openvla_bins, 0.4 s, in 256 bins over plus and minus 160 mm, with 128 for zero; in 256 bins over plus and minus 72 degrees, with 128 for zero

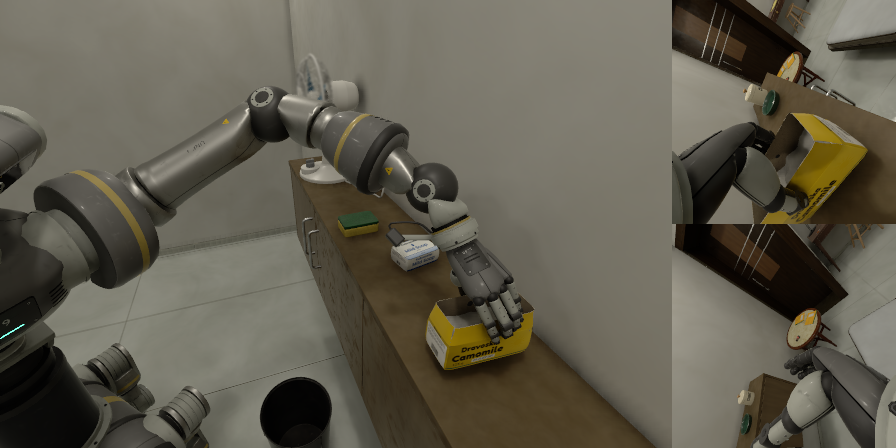R -410 221 -46, 94 -18 29, 31 80 -52, 81, tips 13 -10 103, 18 89 104, 3 90 105, -11 90 102, -24 88 86. L 214 134 486, 38 75 54, -22 -49 84, 57, tips 14 -8 105, 17 -79 107, 3 -76 105, -10 -76 102, -23 -75 92. Camera 457, -3 -86 -51

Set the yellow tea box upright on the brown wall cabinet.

128 128 128 128 128 128 255 128 128 128 128 128 128 128 128 128 128 128 128 128 128 128 141 141 116 128 123 125 133 127 128 128 128 128 128 128 128 128 128 128 128 128 128 128
